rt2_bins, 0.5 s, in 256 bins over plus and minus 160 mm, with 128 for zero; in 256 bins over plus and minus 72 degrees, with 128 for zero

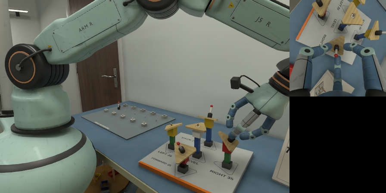R 344 -409 130, -7 55 -83, 99 13 0, 32, tips 0 -24 147, 21 12 147, -21 12 147. Base. Camera -153 -591 348, 66 72 -23, 73 -68 -4

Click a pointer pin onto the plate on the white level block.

0 137 180 161 125 125 132 197 128 128 128 128 128 128 128 128 128 128 128 128
